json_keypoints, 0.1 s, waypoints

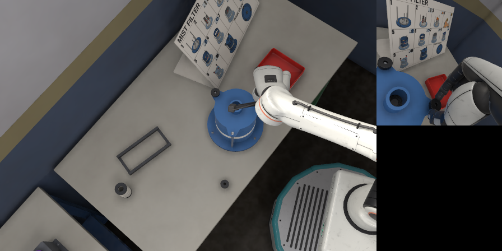R 504 -225 1057, -3 0 -100, 25 -97 0, 11, tips 22 44 176, 22 89 178, 9 64 89, -15 61 80, -31 60 72. Camera 474 298 2308, 18 -27 -95, -95 -29 -9
{"arm": {"points": [506.9, -225.1, 1177.2, 499.7, -210.3, 1057.3, 507.5, -240.4, 1057.1], "thumb": [22.1, 43.8, 175.9], "index": [21.7, 88.9, 177.5], "middle": [8.9, 63.5, 89.3], "ring": [-14.8, 60.9, 79.6], "little": [-31.4, 59.8, 72.3]}}

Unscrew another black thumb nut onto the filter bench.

{"arm": {"points": [505.3, -224.5, 1178.4, 498.0, -216.7, 1058.5, 508.5, -233.7, 1058.4], "thumb": [22.3, 52.4, 173.8], "index": [22.7, 80.4, 175.3], "middle": [8.7, 63.6, 89.2], "ring": [-14.7, 60.8, 79.6], "little": [-30.7, 59.8, 72.4]}}
